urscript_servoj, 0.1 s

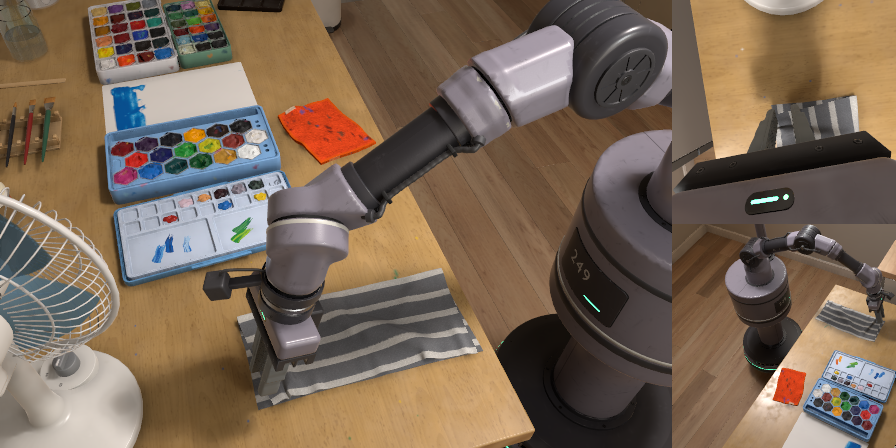R joints -5 57 64 -13 51 -16, 694 64 794, 26 3 -96, 13 -99 0, 24. Torso joints 19. Camera 704 442 1480, -18 -65 -74, -96 27 0
servoj([-0.0939, 0.9925, 1.1188, -0.2258, 0.8877, -0.2766])
rq_move(200)
set_torso([0.019])

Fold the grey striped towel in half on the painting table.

servoj([-0.0910, 0.9911, 1.1249, -0.2076, 0.8717, -0.2948])
